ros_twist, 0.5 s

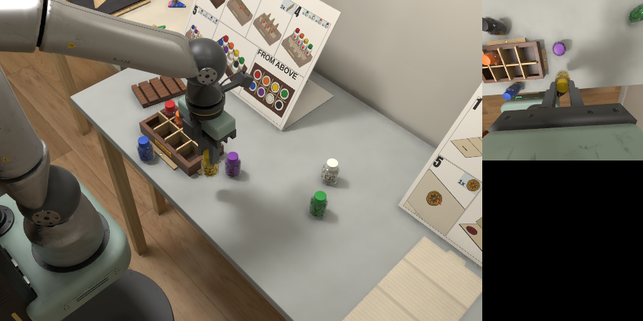R 317 -149 921, 0 0 -100, 0 -100 0, 23. Base. Camera -57 -635 1624, 44 47 -76, 73 -68 1

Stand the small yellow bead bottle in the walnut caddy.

twist: {linear: {x: 0.091, y: 0.208, z: 0.001}, angular: {x: 0.00, y: 0.00, z: 0.00}}
gripper: {position: 0.000}
cmd_vel: {linear: {x: 0.000, y: 0.000}, angular: {z: 0.000}}
